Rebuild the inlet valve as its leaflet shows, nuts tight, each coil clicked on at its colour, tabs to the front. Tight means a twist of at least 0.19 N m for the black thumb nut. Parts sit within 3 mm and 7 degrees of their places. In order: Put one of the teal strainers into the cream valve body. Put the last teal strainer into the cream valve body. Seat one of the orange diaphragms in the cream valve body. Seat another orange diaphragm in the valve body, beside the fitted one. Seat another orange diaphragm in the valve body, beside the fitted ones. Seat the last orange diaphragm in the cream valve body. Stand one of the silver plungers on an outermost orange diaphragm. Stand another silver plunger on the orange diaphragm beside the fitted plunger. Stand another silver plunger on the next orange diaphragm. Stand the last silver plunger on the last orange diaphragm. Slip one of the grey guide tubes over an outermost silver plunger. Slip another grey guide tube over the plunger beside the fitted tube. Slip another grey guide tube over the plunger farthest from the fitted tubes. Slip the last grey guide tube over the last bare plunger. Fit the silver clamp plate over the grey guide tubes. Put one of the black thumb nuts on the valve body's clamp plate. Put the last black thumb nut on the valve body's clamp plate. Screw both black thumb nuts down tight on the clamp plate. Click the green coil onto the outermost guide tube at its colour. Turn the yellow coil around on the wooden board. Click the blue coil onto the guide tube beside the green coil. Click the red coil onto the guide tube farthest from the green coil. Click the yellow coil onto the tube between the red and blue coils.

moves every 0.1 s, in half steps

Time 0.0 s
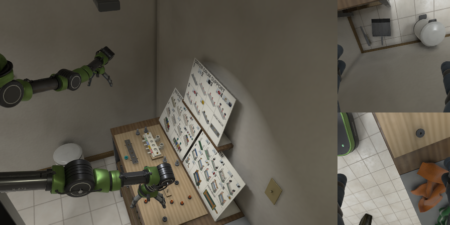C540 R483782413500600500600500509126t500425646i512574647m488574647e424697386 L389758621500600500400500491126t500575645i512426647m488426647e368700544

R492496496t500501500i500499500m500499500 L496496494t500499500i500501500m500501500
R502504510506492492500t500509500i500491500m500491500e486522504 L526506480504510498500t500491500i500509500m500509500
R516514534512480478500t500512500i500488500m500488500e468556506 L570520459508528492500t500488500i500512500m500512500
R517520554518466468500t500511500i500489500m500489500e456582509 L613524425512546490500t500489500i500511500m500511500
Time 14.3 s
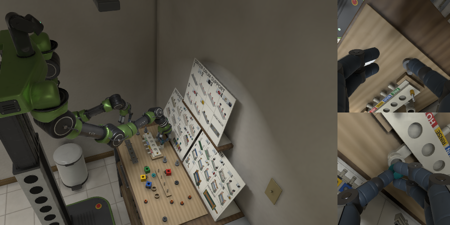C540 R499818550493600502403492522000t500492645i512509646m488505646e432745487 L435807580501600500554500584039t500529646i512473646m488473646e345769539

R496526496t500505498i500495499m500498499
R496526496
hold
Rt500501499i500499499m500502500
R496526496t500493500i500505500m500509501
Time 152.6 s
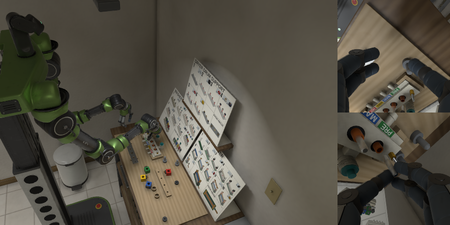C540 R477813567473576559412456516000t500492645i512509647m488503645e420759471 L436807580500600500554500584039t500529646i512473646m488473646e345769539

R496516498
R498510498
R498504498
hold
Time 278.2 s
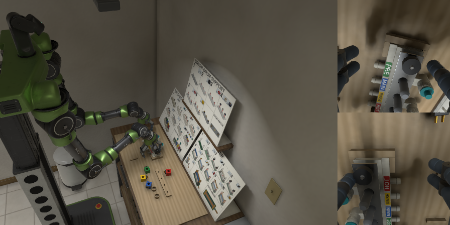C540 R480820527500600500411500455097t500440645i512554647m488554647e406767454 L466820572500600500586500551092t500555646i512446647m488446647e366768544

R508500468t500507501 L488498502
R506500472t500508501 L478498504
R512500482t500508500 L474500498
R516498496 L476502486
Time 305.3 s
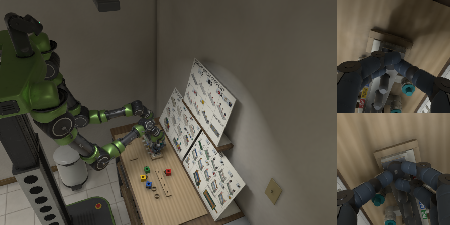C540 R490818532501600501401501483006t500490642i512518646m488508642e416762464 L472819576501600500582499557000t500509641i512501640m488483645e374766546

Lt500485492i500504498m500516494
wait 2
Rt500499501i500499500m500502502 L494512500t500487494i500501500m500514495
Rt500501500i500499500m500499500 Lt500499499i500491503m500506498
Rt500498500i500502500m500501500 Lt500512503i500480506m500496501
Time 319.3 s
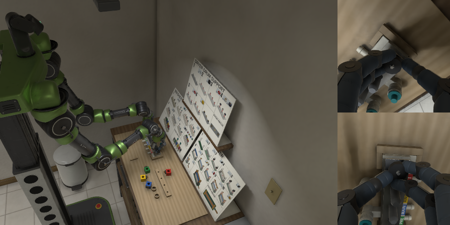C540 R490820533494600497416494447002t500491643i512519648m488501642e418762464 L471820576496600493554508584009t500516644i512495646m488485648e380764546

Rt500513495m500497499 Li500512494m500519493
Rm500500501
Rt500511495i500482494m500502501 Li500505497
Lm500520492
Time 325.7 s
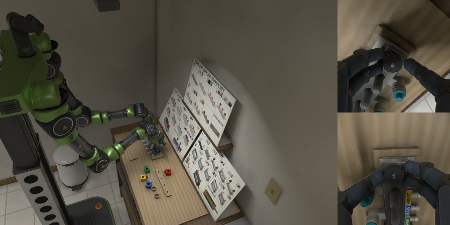C540 R490820531500600500412500452024t500479645i512521647m488520647e414764461 L472820575500600499558501581024t500521645i512480646m488480647e376765545

Rt500509497i500492498m500492498 Lt500491497i500507498m500508497
Rt500504500i500495500m500494500 L498500498500494500500t500496500i500505500m500506499
R498500502500506500500t500501501m500495500 L498498500500506500500t500500501i500504500m500504500
R498498502502522500500t500502500i500499500m500497499 L498496500500522500500t500495499i500504499m500503499
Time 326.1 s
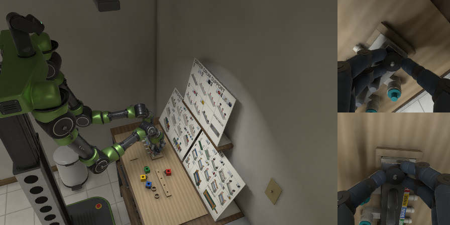C540 R490820531500600500414500448018t500482645i512517647m488516647e414764460 L472820575500600499555500583018t500519645i512483646m488485646e377765545

R498500500502534500500t500515494i500489496m500488495 L498498498500534500500t500483493i500513495m500512495
R498500500500542500500t500524488i500481492m500482492 L498498498500542500500t500475487i500519492m500519492
R498498500500538500500t500525488i500480492m500480492 L498498498500538500500t500479490i500516494m500516494
R498498498500524500500t500523489m500481492 Lt500478489i500518493m500516494
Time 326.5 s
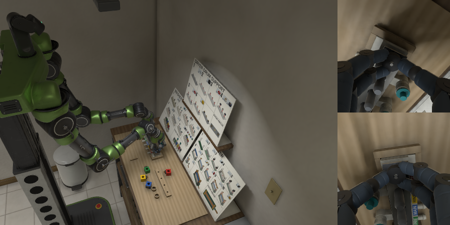C540 R490820532500600500405500469009t500487643i512514646m488511645e414763462 L472820575500600499573501569009t500513643i512485645m488489644e375766545

Ri500481492 Lt500481491i500518493
Li500519492
Rm500484493
R498498498
Rt500512495i500489496m500491496 Lt500488495i500511496m500508497
Rt500502499i500498499m500499499 Lt500498500i500502500m500501500
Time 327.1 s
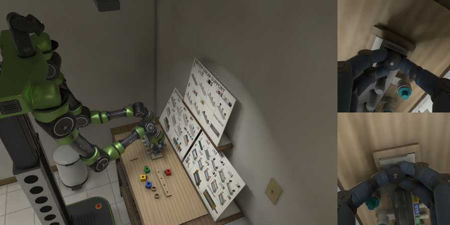C540 R490820531500600500404500471012t500485644i512515646m488512646e414763462 L472820575500600499574501568012t500515644i512484646m488488645e374766545

Rt500499500i500501500m500501500 Lt500500499i500499500m500499500
Rt500499500i500501500m500501500 Lt500501499i500499499m500498499
R498500498500486500500t500498499i500502499m500502499 L496500502500486500500t500502499i500498499m500498499
R498500498500458500500t500496500i500504500m500506500 L494500502500458500500t500504500i500497500m500493500
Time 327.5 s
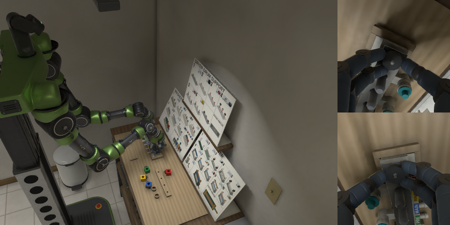C540 R490820532500600500405500469019t500482644i512519647m488515646e414763462 L472820575500600499573500569018t500518644i512480646m488486645e375766545

R498498496500444500500t500506499i500493498m500495499 L494500502500446500500t500503501i500499500m500497501
R498498496500458498500t500517494i500485495m500486496 L496498500502460500500t500493499i500507498m500505499
Rt500520492i500482494m500483494 Lt500483494i500515495m500515496
R498498500500496500500t500519492 Lt500479491i500517494m500518494
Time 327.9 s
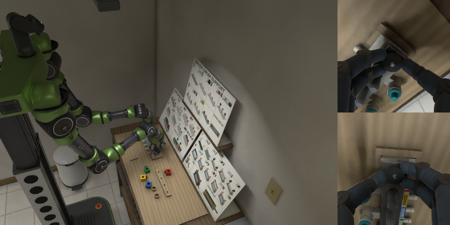C540 R490820531500600500416500446016t500483644i512517646m488515646e414764460 L472820575500600500554500584017t500518644i512483645m488484646e377765545

R498498500500520500500t500521491i500483494m500483494 L498498500500520500500t500485494i500511497m500513496
R498498500500562500500t500523489i500482493m500482493 L498498500500560500500m500513495
R498498500500594500500m500481492 L498498500500588500500
R498498500500606500500 L498498500500584500500t500483493i500514495m500515494
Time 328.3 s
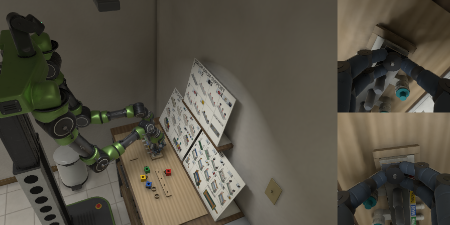C540 R490820531499600500404499473015t500483644i512516646m488514646e415763463 L472820575499600499575501566016t500517644i512483646m488486645e374766545

R498498498500590498500t500514494i500489496m500489496 L496498502500560498500t500490496i500509497m500508497
R498498500500558498500t500503499i500498499m500498499 L496498502500532498500t500498500i500502500m500501500
Rt500498500i500503501m500500499 Lt500501500i500500499m500497500
Rt500495501i500507501m500503500 L496498504500506500500t500504501i500497500m500494501
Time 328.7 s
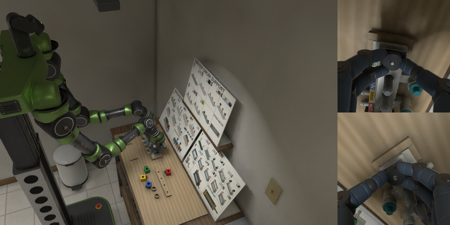C540 R490820531500600500401500514015t500483644i512514645m488516646e417761467 L472820575500600499590500544016t500517644i512482646m488486645e372766546

R498498502500502500500t500495501i500506501m500503500 Lt500504500i500497500m500494501
Rt500495500i500506500m500506500 Lt500504500i500496500m500496500
Rt500494501i500506501m500506501 Li500497500m500497500
Rt500497501 Lt500501500
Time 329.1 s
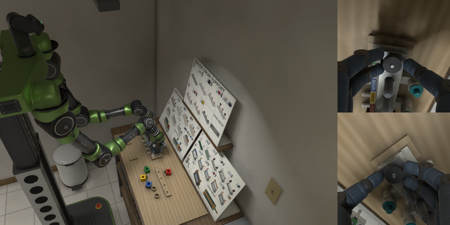C540 R490820532500600500401500514028t500477644i512522646m488521646e417761468 L472820576499600499590501543026t500522644i512478646m488480646e372766546

Rt500498501m500503500
Ri500501500m500502500 Li500499500m500497500
Lt500502500i500498500
Lt500503501
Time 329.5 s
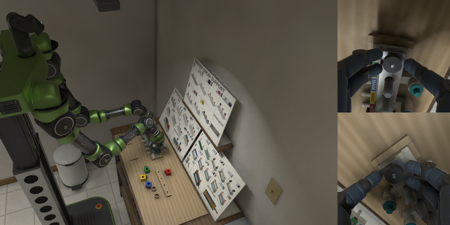C540 R490820531500600500401500514032t500475645i512524647m488524646e417761467 L472820576500600499590501543029t500523644i512477646m488477646e372766546

R496490496500502500500 L500490498m500498500
R494478492500506500500 L500480498t500502501
R488472480500516500500 L498460500m500499501
R482472468500526500500t500497500i500503500m500503500 L494446502500498500500
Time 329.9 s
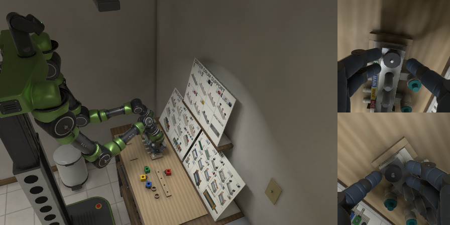C540 R489817529500600500402500520033t500475645i512524647m488524647e416761467 L472816576500600499590501543032t500525645i512476646m488476646e372766546

R477478456500536500500t500491500i500508500m500508500 L476440506500492500500
R475484452500542500500t500492500 L454446511500484500500
R475494450500546502500 L426458519500474500500i500500501
R475500448500546502500 L404466527500466500500
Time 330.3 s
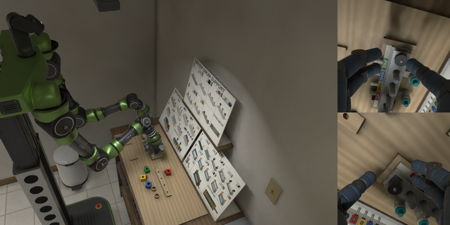C540 R485815521500600501410499544048t500467645i512532647m488532647e413763463 L463807578500600499585500553033t500525645i512476647m488475647e368767545

R473506448500546502500 L390476533500460500500
R471510448498546502500 L384482535500458502500
R473510448498546500500 L382486535500458502500
R473510448500546500500 L382490535502458502500
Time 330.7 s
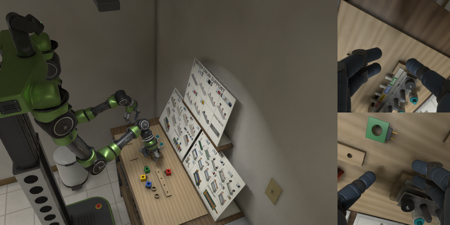C540 R480816512500600501426499568049t500467645i512532647m488532647e411765459 L443804584501600499569500573033t500525645i512476647m488476647e354769542

R475508450500544500500 L396496531502462502500
R475508450500544502500 L414504523500470502500
R477512454500542502500 L444512513500480502500
R478516460500538502500 L470518506
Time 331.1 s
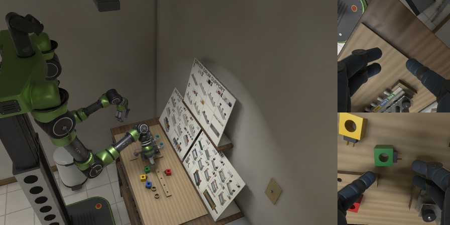C540 R476818504500600502447498585049t500467645i512532647m488532647e408766455 L429805588500600499555501583033t500525645i512476647m488476647e344769537

R484522472500526500500 L490516502
R492524482500514500500
R496520490500506500500
hold
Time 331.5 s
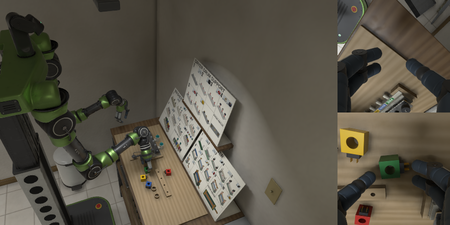C540 R474822501500600502455498589049t500467645i512532647m488532647e407767453 L428807589500600499555501584033t500525645i512476647m488476647e343769537

hold
hold
R498506498
R500512498
R500520498498500502500
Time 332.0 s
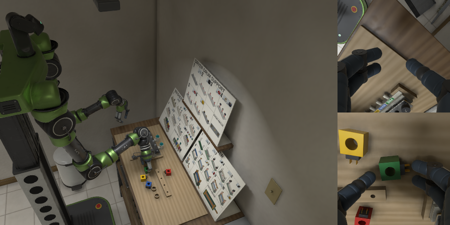C540 R474823501499600502455498589049t500467645i512532647m488532647e407767453 L428806589500600499555501584033t500525645i512476647m488476647e343769537

R500524498
R500524500
R498518500t500504500i500496500m500496500
R498508500t500508500i500493500m500493500
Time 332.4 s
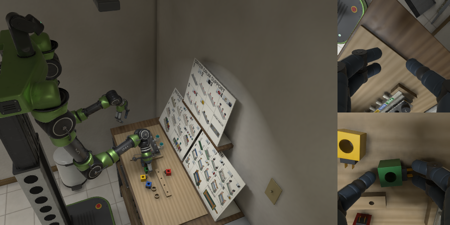C540 R475828501499600501455499590047t500467645i512532647m488532647e407767454 L428807589500600499555501584033t500525645i512476647m488476647e343769537

R498502498t500507499i500494499m500495499
R500500498t500502500i500497500m500497500
Ri500495500m500495500
hold
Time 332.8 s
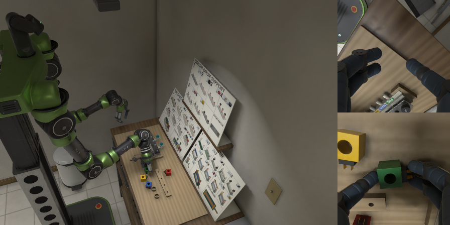C540 R475828501499600501455499589038t500472645i512527647m488527647e407767454 L428806589500600499555501584033t500525645i512476647m488476647e343769537

Ri500495500m500495500
Rt500510497i500494498m500494498
R498498498t500520493i500486495m500487495
R498486498t500527489i500481493m500482493
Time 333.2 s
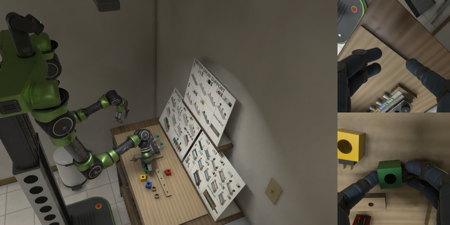C540 R475828501499600501455499589032t500474644i512523646m488523646e407767454 L428807589500600499555501584033t500525645i512476647m488476647e343769537

R500470502500498500500t500523491i500482494
R500448512500490500500t500523492i500481494m500481494
R500430526500482500500t500522492
R498426542500470498500
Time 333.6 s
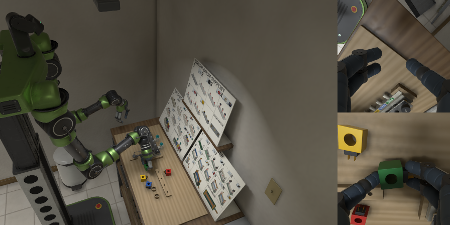C540 R475821503499600501451498587030t500476644i512523646m488523646e408766454 L428806589500600499555501584033t500525645i512476647m488476647e343769537

R497430554500462500500
R495444564500458500500
R497456568500456500500t500521493i500482494m500482494
R497466570502454500500
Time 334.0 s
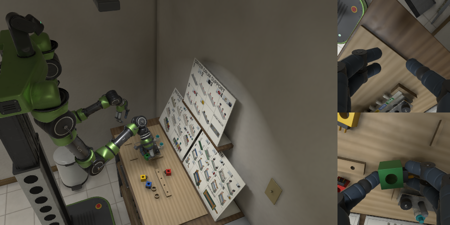C540 R474810513499600500431499573030t500476644i512523646m488523646e409765459 L428807589500600499555501584033t500525645i512476647m488476647e343769537

R499472568502454500500
R499476568502454500500t500520493
R499480568500456500500m500483494
R499484568500456500500i500483494
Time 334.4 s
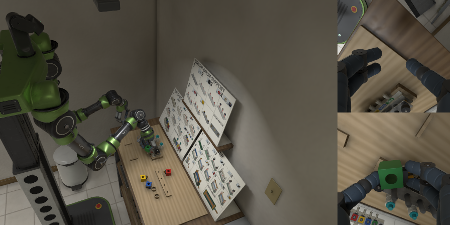C540 R474806524498600500416498553031t500476644i512523646m488523646e411763465 L428807589500600499555501584033t500525645i512476647m488476647e343769537

R499486568502454500500
R499488568502454500500
R499490566502454500500
R497488568502454498500
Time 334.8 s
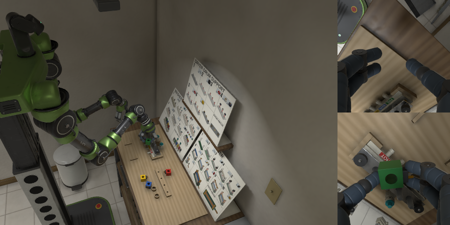C540 R474804538498600500403498525031t500476644i512523646m488523646e413761471 L428807589500600499555501584033t500525645i512476647m488476647e343769537

R497490568502456498500
R497488570502456500500 L498498498
R499488568502454500500
R499486568502454500500
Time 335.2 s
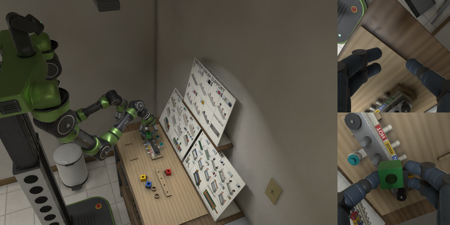C540 R474802551498600499400498497031t500476644i512523646m488523646e415758477 L428806589500600499555501584033t500525645i512476647m488476647e343769537

R499488566502454500500
R499494562502458500500
R499502556502462500500
R500518542502472500500
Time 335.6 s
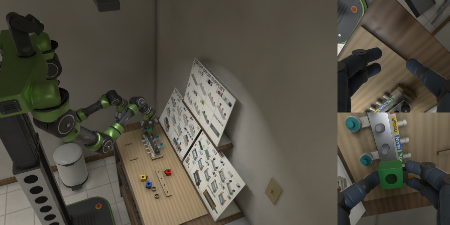C540 R474802562498600499404498471031t500476644i512523646m488523646e417754483 L428806589500600499555501584033t500525645i512476647m488476647e343769537

R500530526502480500500
R500538510
R498534502
R498522498
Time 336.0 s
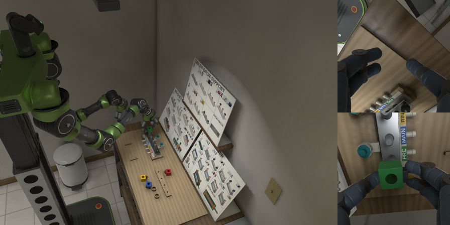C540 R474808566498600499407498462031t500476644i512523646m488523646e417753484 L428807589500600499555501584033t500525645i512476647m488476647e343769537

hold
hold
Rt500519494m500483495
hold
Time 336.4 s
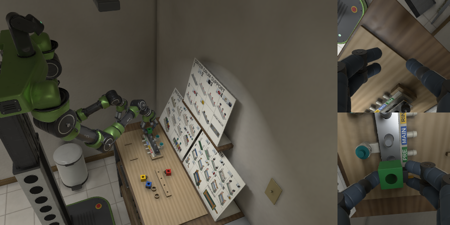C540 R474809566498600499407498462031t500476644i512523646m488523646e417753484 L428806589500600499555501584033t500525645i512476647m488476647e343769537

hold
hold
R498498496
hold
hold
Rt500518494i500484495m500485495
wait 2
R500500496498500500500
R500502496496500502500
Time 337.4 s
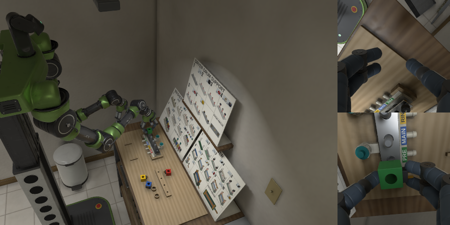C540 R474809566498600499407498462031t500475644i512523646m488523646e417753484 L428806589500600499555501584033t500525645i512476647m488476647e343769537

R500508498
R500514498
R498526496
R498534496
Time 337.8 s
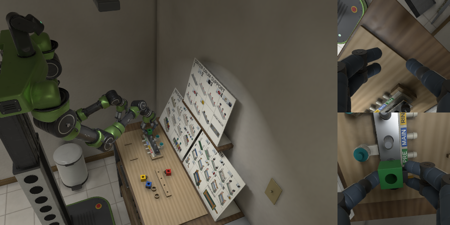C540 R474812566497600498407496463027t500477644i512521646m488522646e418752485 L428807589500600499555501584033t500525645i512476647m488476647e343769537

R498534496
R498526498
R498514498t500515496i500486496
R500510498m500486496
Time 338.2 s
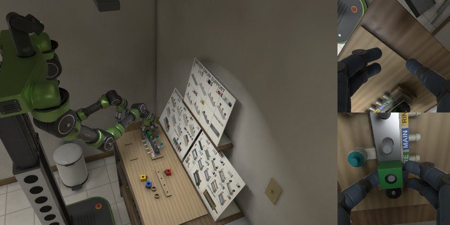C540 R474817566497600498407496463030t500476644i512522646m488522646e418752485 L428806589500600499555501584033t500525645i512476647m488476647e343769537

R500506498t500516495
R500506498i500486496m500487496
R500506498
R500508498
